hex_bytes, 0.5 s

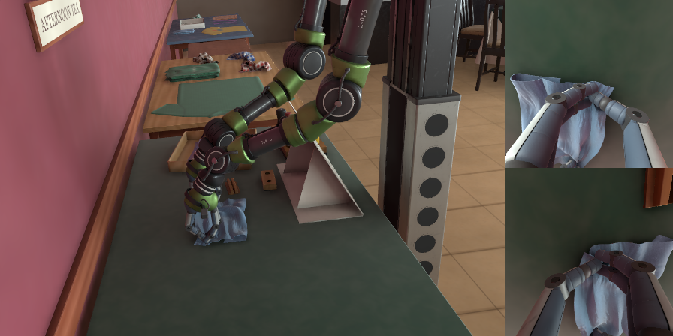R -199 724 1307, 2 100 0, 99 -2 12, 0, tips 0 9 139, 12 17 144, -12 16 144. L -180 724 1114, 2 100 0, -99 2 -12, 0, tips 0 9 142, 12 4 144, -12 -2 143. Base. Camera 743, -3 42 90, 100 7 0

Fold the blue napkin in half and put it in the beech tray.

7FF8496EA800800800FF98008008008007E47FE8007F18028047BA6E8800800800FFA800800800800800800800800800800800800
